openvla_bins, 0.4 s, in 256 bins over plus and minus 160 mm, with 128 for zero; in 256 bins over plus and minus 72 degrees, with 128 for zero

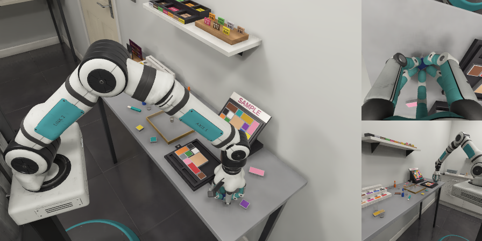R 156 257 919, 0 74 67, 10 -67 74, 18, tips 0 -15 145, 18 -6 146, 10 15 146, -10 15 146, -16 -5 146. Base. Camera 826, 0 -74 -67

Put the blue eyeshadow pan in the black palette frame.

126 113 120 128 125 126 4 128 128 128 128 128 128 128 128 128 128 128 128 128 128 128 128 128 128
